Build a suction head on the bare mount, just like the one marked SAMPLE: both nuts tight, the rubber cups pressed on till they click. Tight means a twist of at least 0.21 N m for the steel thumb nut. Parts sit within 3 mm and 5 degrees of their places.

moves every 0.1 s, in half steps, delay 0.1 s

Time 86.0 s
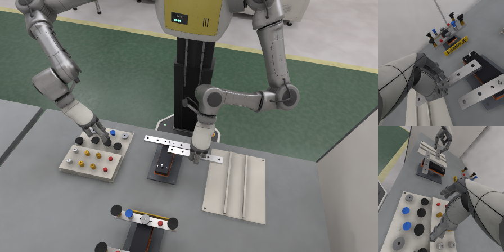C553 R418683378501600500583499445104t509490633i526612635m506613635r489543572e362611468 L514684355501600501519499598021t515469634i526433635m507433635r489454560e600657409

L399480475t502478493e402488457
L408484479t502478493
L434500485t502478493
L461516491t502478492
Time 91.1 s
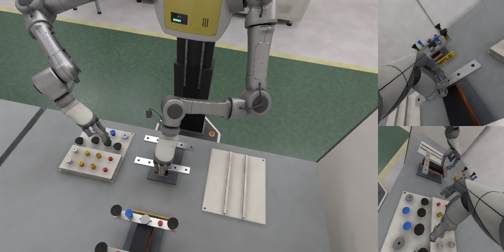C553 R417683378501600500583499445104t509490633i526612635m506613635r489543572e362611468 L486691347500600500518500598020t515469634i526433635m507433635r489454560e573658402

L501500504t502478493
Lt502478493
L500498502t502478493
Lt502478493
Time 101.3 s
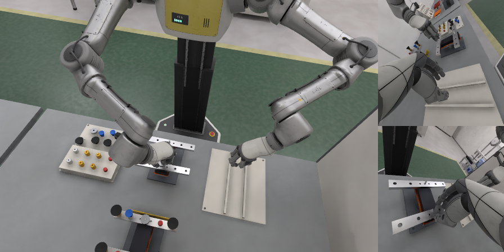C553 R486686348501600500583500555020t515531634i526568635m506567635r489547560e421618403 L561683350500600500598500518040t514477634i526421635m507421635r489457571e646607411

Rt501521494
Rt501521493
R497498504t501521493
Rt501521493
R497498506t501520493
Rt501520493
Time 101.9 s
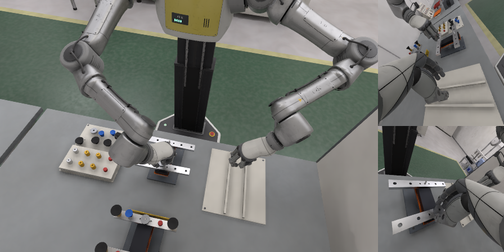C553 R485686348501600500583500555020t515531634i526568635m506567635r489547560e420618403 L561683350500600500598500518040t514477634i526421635m507421635r489457571e646607411

Rt501520494
Rt501520494
Rt501520494
R498498502t501521494
R500500502t501521494m500491497
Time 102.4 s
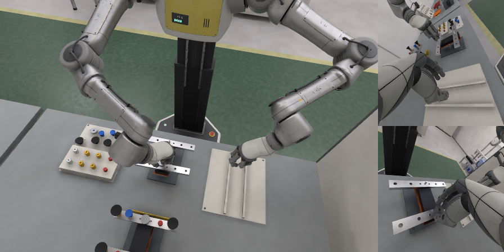C553 R485686348501600500583500555020t515531634i526568635m506567635r489547560e420618403 L561683350500600500598500518040t514477634i526421635m507421635r489457571e646607411

R502504502t501521494
R500506502t501521493
R500506502t501521493
R499506504t501520494m500490496
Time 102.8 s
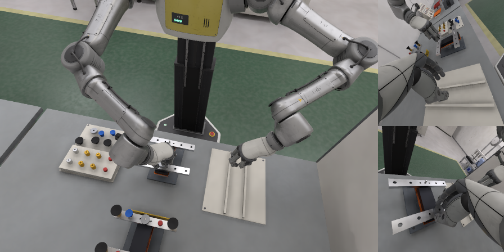C553 R486687348501600500583500555020t515531634i526568635m507568636r489547560e421619403 L561683350500600500598500519040t514477634i526421635m507421635r489457571e646607411

Rt501520494
R497500504t501520494
Rt501520494
Rt501520494
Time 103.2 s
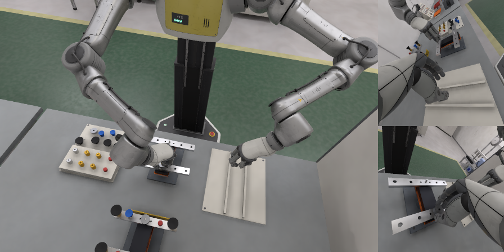C553 R486688348501600500583500555020t515531634i526568635m507568636r489547560e421620403 L561683350500600500598500519040t514477634i526421635m507421635r489457571e646607411

Rt501520494
R499502504t501520494
R499510504t501520494
R499510504t501520494
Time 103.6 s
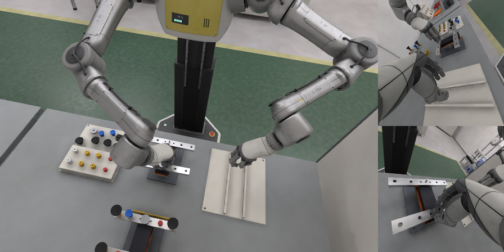C553 R486689348501600500583500555020t515531634i526568635m507568636r489547560e421620403 L561683350500600500598500519040t514477634i526421635m507421635r489457571e646607411

R499504504t501521494
Rt501521493m499491496
Rt501521493
R497502504t501521493
R497502504500504500500t501521494m500492497
R497500504500512500500t501520494
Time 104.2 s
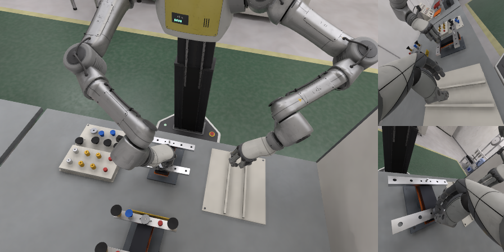C553 R486690348501600499583500555020t515531634i526568635m507567635r489547560e422620403 L561683350500600500598500518040t514477634i526421635m507421635r489457571e646607411

R497500506500522498500t501520494e481500507
R497500506500530498500t501520494
R497500506500550500500t501520494
R495502505500582502500t501520494
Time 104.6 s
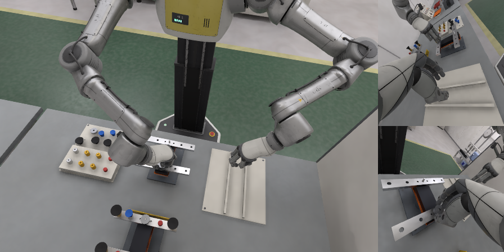C553 R486690348501600500591499542021t515531634i526568635m507567635r489547560e417621405 L561683350500600500598500519040t514477634i526421635m507421635r489457571e646607411

R495502505500602500500t501520494
R495502505498604498500t501520494
R497502506498602498500t501520494
R499502508498604498500t501519494e491584563
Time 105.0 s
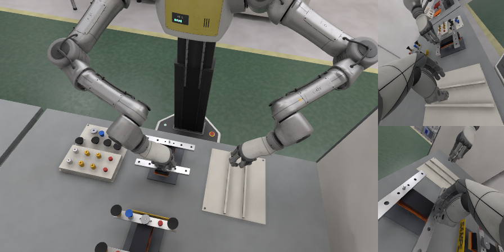C553 R486690348499600500597501475020t515531634i526568635m507568635r489547560e403625415 L561683350500600500598500519040t514477634i526421635m507421635r489457571e646607411

R501502506498608498500t501519494
R501502506498608500500t501519494
R501502506496608499500t502519494
R501502506498608502500t502519494
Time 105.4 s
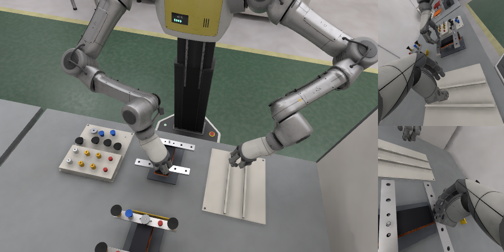C553 R485690348500600501550501414020t515531634i526568635m507568635r489547560e406644428 L560683350500600500598500518040t514477634i526421635m507421635r489457571e646607411

R501502504500608502500t502519494
R501502504500608502500t502519494e618546496
R501500504500608502500t502519494
R502500502499610504500t502519494
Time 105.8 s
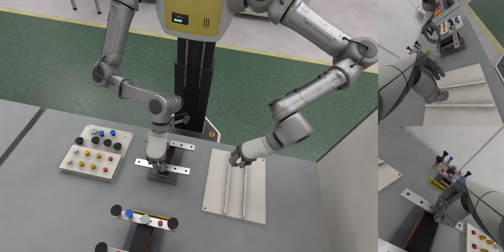C553 R485690348500600500472500404020t515531634i526568635m507568635r489547560e427659431 L561683350500600500598500518040t514477634i526421635m507421635r489457571e646607411

R501502504499588504500t502519494e605500481
R501500504499544504500t502520494
R500500502500512502500t502519494
Rt502519494
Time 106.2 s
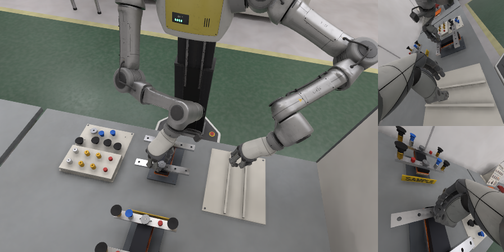C553 R485690348499600500422499437020t515531634i526568635m507568635r489547560e447660429 L561683350500600500598500518040t514477634i526421635m507421635r489457571e645607411

Rt502519494
Rt501511497i498494498m500495498
R500502502t500501500i500499500m500499500
Rt500499500i500501500m500501500
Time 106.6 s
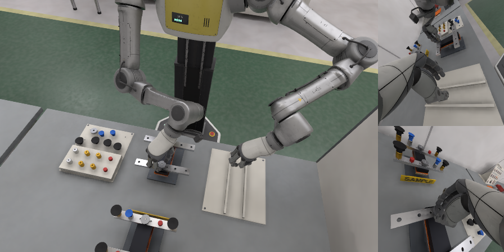C553 R485690348499600500422499437021t515531634i526569635m507568635r489547560e448660428 L561683350500600500598500518040t514477634i526421635m507421635r489457571e646607411

R500498502500498500500
R500496502500494500500t500499500i500501500m500501500
R500494502500488498500i500501500m500501500
R500494502500468498500t499496500i500504500m500504500
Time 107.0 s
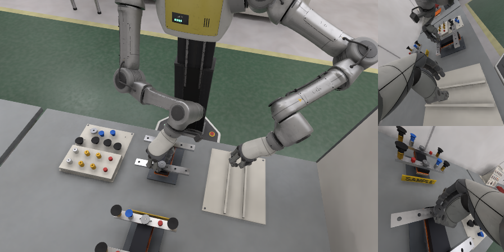C553 R486690348499600500424499435025t515529634i526571635m507570636r489547560e447660428 L561683350500600500598500519040t514477634i526421635m507421635r489457571e646607411

R497494504498430500500t499495500i500505500m500508499r500498505
R497496504498404500500t499496500m500508499r500499505e387486511
R495498503500396498500t500499500i499503500m500504500r500499506
R495498503500394498500r500499506
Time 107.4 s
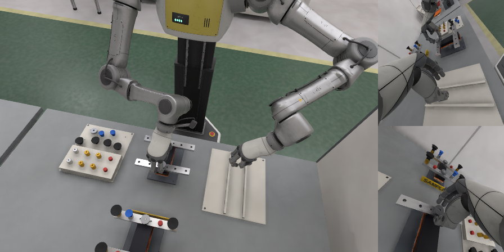C553 R486689348498600499470499405036t514525634i526576635m507578635r489546565e432659430 L561683350500600500598500519040t514477634i526421635m507421635r489457571e646607411

R498496502500392498500m500499500e392442494
R500496502501392496500m500499500r500498504
R498496502501394496500m500499500
R498496502501394496500
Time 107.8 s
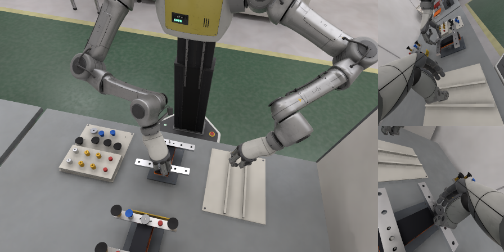C553 R486690348498600499549500413036t514525634i525577635m507577635r489544571e409648429 L561683350500600500598500519040t514477634i526421635m507421635r489457571e646607411

R496494501503396496500
R494494499503400496500
R496494497503400496500e529428436
R498494500502400498500
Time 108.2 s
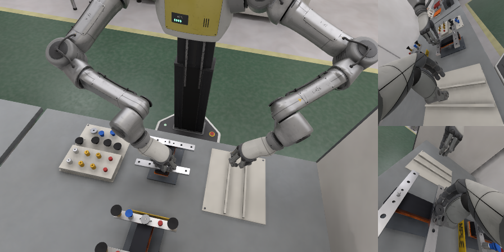C553 R485690348498600499596501472036t514525634i525577635m507577635r489543571e401626417 L560683350500600500598500519040t514477634i526421635m507421635r489457571e646607411

R502492502503396496500
R502494502502394498500
R501496504502392500500
R501496504504406501500
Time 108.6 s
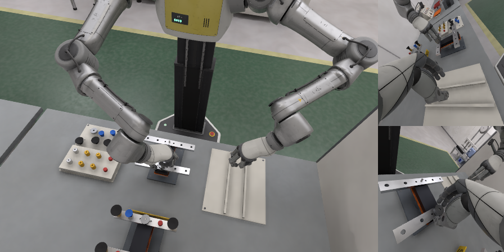C553 R485690348501600498587500549036t514525634i525577635m507577635r489543571e415619405 L561683350500600500598500519040t514477634i526421635m507421635r489457571e646607411

R501494504504448501500
hold
hold
R495496503500498502500
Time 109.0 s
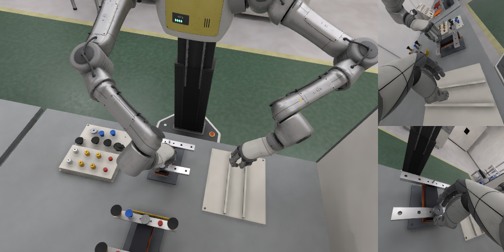C553 R486689348501600500567499575036t514525634i525577635m507577635r489543571e429617399 L561683350500600500598500519040t514477634i526421635m507421635r489457571e646607411

hold
R502498502500500500500
hold
hold
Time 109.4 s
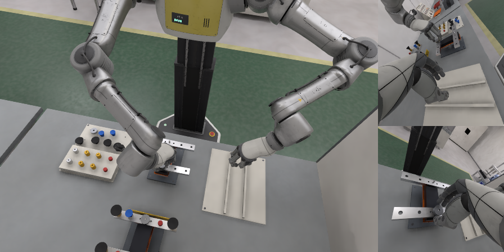C553 R486689348501600500566499575036t514525634i525577635m507577635r489543571e430617399 L561683350500600500598500518040t514477634i526421635m507421635r489457571e646607411

hold
hold
R499498504
hold
hold
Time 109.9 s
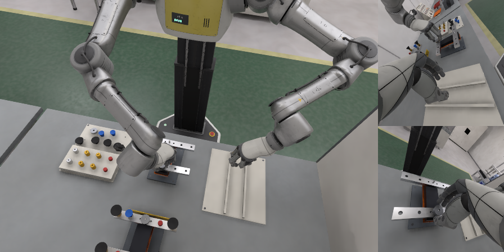C553 R486689348501600500566499575036t514525634i525577635m507577635r489543571e430617399 L560683350500600500598500518040t514477634i526421635m507421635r489457571e646607411

R499500504m500499500
R497502504500502500500t501503500i500496500m500496500
Rt501504500m500495500
R497500504i500495500m500495500
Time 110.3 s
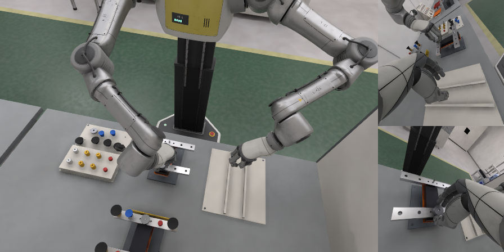C553 R486690348501600500567499575032t515527634i525575635m507574635r489543571e430617399 L561683350500600500598500519040t514477634i526421635m507421635r489457571e646607411

R499498504500502500500t501503500i500495500m500495500
R499498504t500503500i500495500m500495500
R497498504500502500500t500499500i500495500m500495500
R497498504500504500500i501500500m500495500
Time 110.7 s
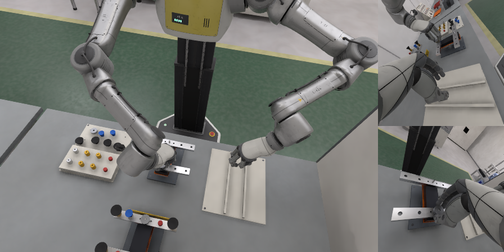C553 R486690348501600501568499574024t515529634i526569636m507569636r489543571e430617399 L561683350500600500598500518040t514477634i526421635m507421635r489457571e646607411

R497498504498510500500t501507499i500497499m500497499r500500499
R497498504498522500500t501515497i499494498m499494497r500500497
R496498501500556500500t502521494i498491497m499491495e446508521
R497498504500588500500t502520494r500500497
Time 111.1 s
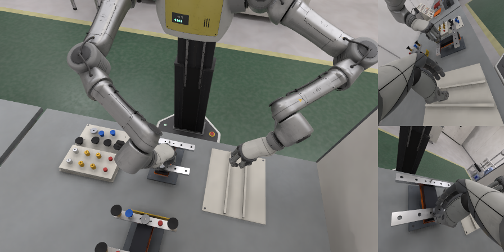C553 R486690348500600500577500563021t515530634i526568635m507566635r489543569e426618400 L561683350500600500598500519040t514477634i526421635m507421635r489457571e646607411

R495498505498604500500t501520494i498489497m500490496r500500497
R495498503498606498500t501519494r500500497e412514554
R497498506498604498500t501519495r500501497e431520551
R499500506498602498500t501519495r500501497e455560563
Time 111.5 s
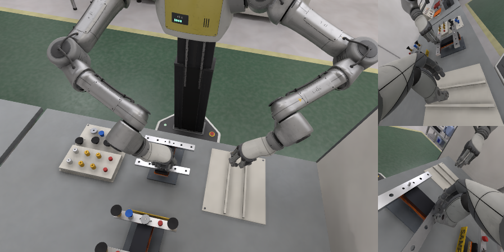C553 R486690348499600500600501492020t515531634i526569635m507567635r489543566e407620410 L561682350500600500598500519040t514477634i526421635m507421635r489457571e646607411

R499500506498602498500t501519495r500501497e482592570
R499498508496606497500t501519494m499491496r500501497
R501500508496606499500t501519494
R501500506498606500500t501519494r500501498
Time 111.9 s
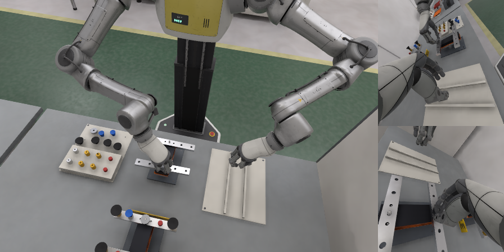C553 R485690348500600500565500424020t515531634i526569636m506567635r489545562e402637424 L560683350500600500598500518040t514477634i526421635m507421635r489457571e646607411

R503500507498608500500t500518494r500502499
R503500505498606502500t500518494
R503500505500606502500t500518494
R503500505500606502500t500519494e614530485
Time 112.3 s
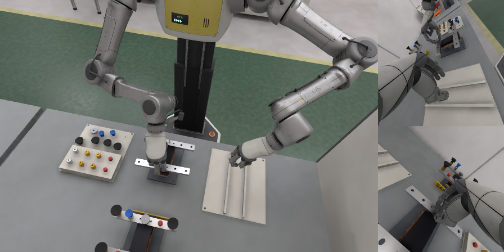C553 R485690348501600500490500400020t515531634i526568636m506566635r489547560e418655431 L560683350500600500598500518040t514477634i526421635m507421635r489457571e646607411

R503500505499606504500t500519494e614510474
R501498504499602504500t500519494
R501498504501566504500t499518494
R501498504502526502500t499519494m500492497
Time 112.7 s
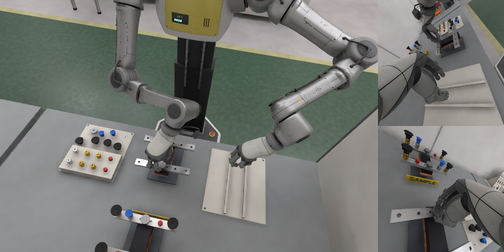C553 R485690348500600500425500434020t515531634i526569636m506566635r489547560e442660429 L561683350500600500598500519040t514477634i526421635m507421635r489457571e646607411

R501498504t499518494
Rt499518494
Rt499515496i499490497m500493498
Rt500506499i499496499m500497499
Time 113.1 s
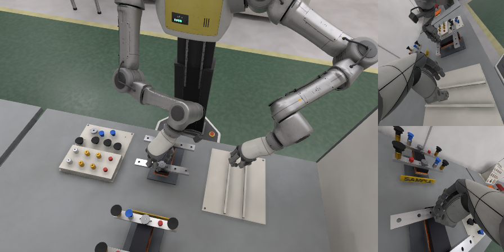C553 R485690348499600500422500438020t515531634i526569636m506566635r489547560e447660428 L560683350500600500598500518040t514477634i526421635m507421635r489457571e646607411

R502498502500498500500t500499500i499500500m500500499
Ri499501500m500501500
R502498502500496500500t500499500
R502496502500490500500i500501500m500501500
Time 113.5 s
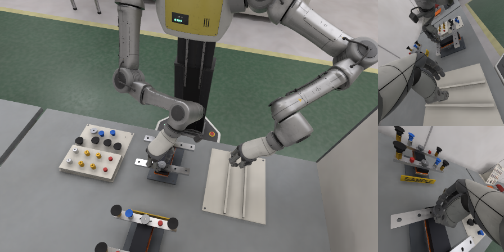C553 R485690348499600500422500437024t515530634i525571636m506568635r489547560e447660428 L561683350500600500598500519040t514477634i526421635m507421635r489457571e646607411

R500496502500482500500t500498500i500502500m500502500
R500496502500450500500t499494500i500507499m500508499r500499503e439494502
R498496502500414500500t499495500m501509499r500499505
R495496503500396498500t500497500i500503500m501507499r500499506e381476508
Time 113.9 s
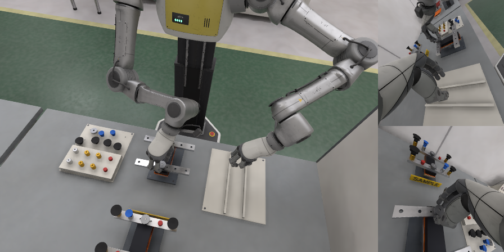C553 R486689348498600500443499418033t515526634i525575635m506574635r489546562e440659428 L561683350500600500598500519040t514477634i526421635m507421635r489457571e646607411

R495498503500394498500m501501500r500499506
R497498504501394496500i500499500r500499505e391448500
R500496502501392496500r500498504
R498496502501392496500
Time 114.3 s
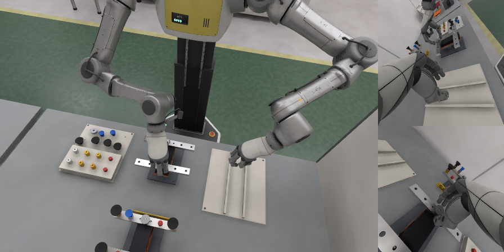C553 R486690348498600500520500402036t514524634i525577635m507577635r489545569e416652429 L560682350500600500598500519040t514477634i526421635m507421635r489457571e646607411

R498496502501394496500
R496496501501398496500
R494496501501400496500
R494494499503400496500
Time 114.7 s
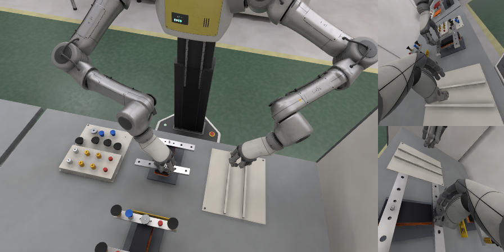C553 R486690349498600499584501446036t514524634i525577635m507577635r489543571e401633422 L561683350500600500598500519040t514477634i526421635m507421635r489457571e646607411

R496492497503402496500
R500492500503402496500
R502494502502398498500
R502494502502394498500
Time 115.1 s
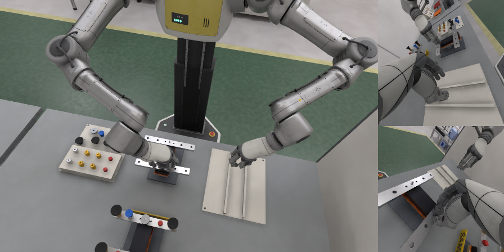C553 R485690348500600499598500518036t514524634i525577635m507577635r489543571e407618409 L561683350500600500598500518040t514477634i526421635m507421635r489457571e646607411

R502494502502392500500
R502494502502420500500
R501494504502464502500
R499496504502492502500
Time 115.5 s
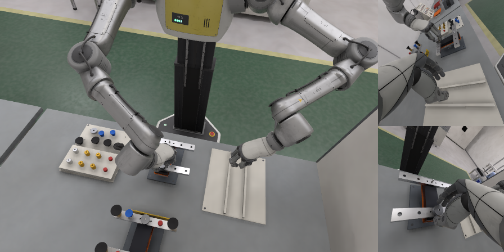C553 R486690348502600500567499574036t514524634i525577635m507577635r489543571e428616399 L561683350500600500598500518040t514477634i526421635m507421635r489457571e646607411

R497496504
hold
Rt500503500i500497500m500497500
R500500502t501504500i500496500m500496500
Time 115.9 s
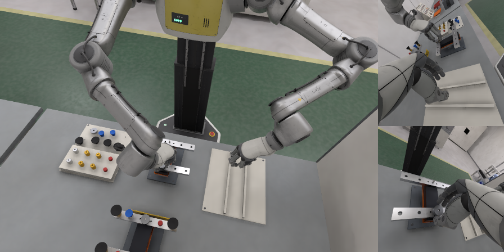C553 R486689348501600500567499575036t514525634i525577635m507577635r489543571e430616399 L560683350500600500598500518040t514477634i526421635m507421635r489457571e646607411

R499502504t501504500i500496500m500496500
R497502506500502500500t501504500i500495500m500496500
Ri500496500m500496500
R497498504500502500500t500498500i500495500m500496500
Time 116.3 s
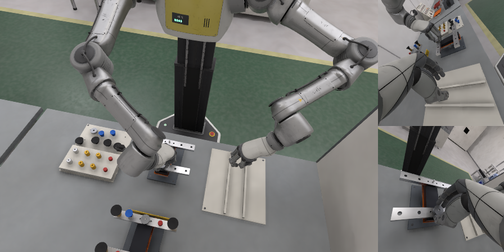C553 R486690348501600501567499574026t515529634i525571635m507572635r489543571e430616399 L561683350500600500598500519040t514477634i526421635m507421635r489457571e646607411

R499496504498504500500i500495500m500496500
R499498504498504500500i500501500m500496500
R497498504500508500500m500496500
R496498501500514500500t500504499i500496499m500499499
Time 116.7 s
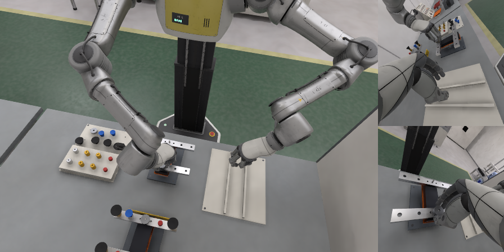C553 R486690348501600500569499572026t515526634i526569636m507567635r489543571e429616399 L561683350500600500598500518040t514477634i526421635m507421635r489457571e646607411

R496498501500540500500t501510498i499492498m499497498r500500498e463504514
R497500504500576500500t501515497i499490498m499494497r500500497
R495500503498598500500t501517496i498490497m499493497r500500497
R495500503498606500500t501518495i498489497m500492497r500500497e406510551
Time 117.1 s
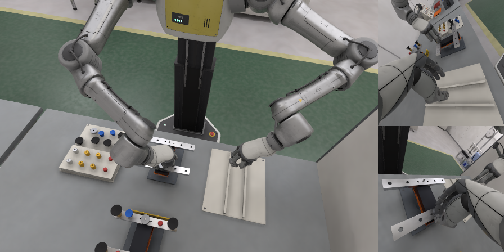C553 R486690348499600500592501538021t515530634i526568636m506566634r489543569e419618403 L561683350500600500598500518040t514477634i526421635m507421635r489457571e646607411

R495500505498606498500t501517495r500500497
R497500506498602498500t501517495r500500497e441548563
R499500506498602498500t501516495i498488496r500501497
R499500506496604497500t501516495r500501497e495598568
